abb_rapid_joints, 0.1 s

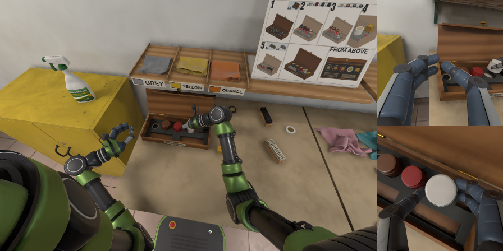R joints -20 17 102 45 -92 80, 593 65 883, 49 29 -82, 50 -86 0, 47, tips 0 -31 145, 12 32 146, -12 33 146. L joints 53 -13 123 90 -101 23, 467 348 966, 99 -14 -9, -14 -99 0, 4, tips 0 11 145, 12 -10 146, -12 -10 147. Torso joints 534. Base. Camera 106 12 1531, 59 9 -80, 14 -99 0
T_ROB_R: MoveAbsJ [-20.2,17.4,102.3,45.2,-91.9,80.2], vmax, fine, tool0;
T_ROB_R: g_MoveTo 46.7;
T_ROB_R: Set_thumb [0.0,-31.3,145.2];
T_ROB_R: Set_index [11.5,32.4,146.5];
T_ROB_R: Set_middle [-11.5,32.7,146.5];
T_ROB_L: MoveAbsJ [52.5,-12.9,123.3,90.2,-101.3,23.0], vmax, fine, tool0;
T_ROB_L: g_MoveTo 3.8;
T_ROB_L: Set_thumb [0.0,10.9,145.2];
T_ROB_L: Set_index [11.5,-9.9,146.3];
T_ROB_L: Set_middle [-11.5,-10.3,146.6];
Set_torso [534.0];
Set_base [0.0,0.0,0.0];

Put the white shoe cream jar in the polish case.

T_ROB_R: MoveAbsJ [-20.4,17.0,100.4,45.1,-90.0,78.7], vmax, fine, tool0;
T_ROB_R: g_MoveTo 32.1;
T_ROB_R: Set_thumb [0.0,-18.3,142.4];
T_ROB_R: Set_index [11.5,21.4,144.5];
T_ROB_R: Set_middle [-11.5,23.3,144.6];
T_ROB_L: g_MoveTo 4.4;
T_ROB_L: Set_thumb [0.0,11.1,145.3];
T_ROB_L: Set_index [11.5,-10.4,146.3];
T_ROB_L: Set_middle [-11.5,-10.4,146.4];
